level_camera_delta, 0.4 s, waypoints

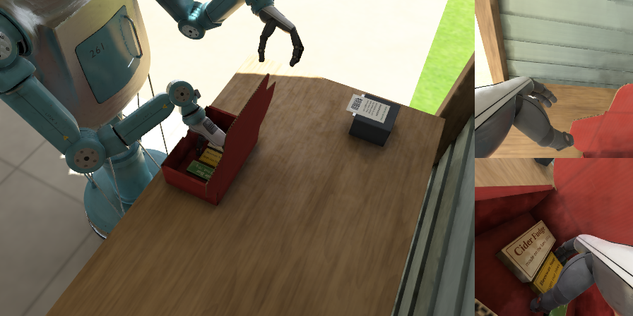R -71 890 635, -10 97 -20, 89 0 -45, 86, tips 15 -4 124, 21 97 125, 4 97 125. L 105 665 800, -14 67 -73, -98 0 19, 66, tips 15 -6 124, 21 -87 125, 4 -88 125. Base. Camera 1689, 0 81 58, 100 0 0

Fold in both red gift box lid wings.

R495391497500498483501t500500500i500500500m500500500 L500500500t500500500i500500500m500500500
